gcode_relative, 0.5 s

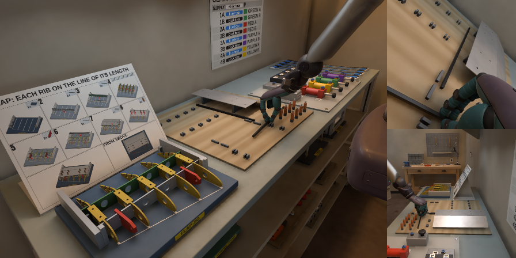R 487 -220 26, 1 0 -100, 100 2 1, 1, tips 15 37 125, 25 52 126, 6 54 125, -10 42 56, -22 42 51. Base. Camera 76 590 444, 63 -62 -46, -72 -69 -7

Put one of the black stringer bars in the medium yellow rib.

G91 G1 X7.9 Y-0.8 Z6.9 A-0.3 B-0.3 C-1.8 S0.0
M100 (thumb) 1.0 -0.4 -0.3
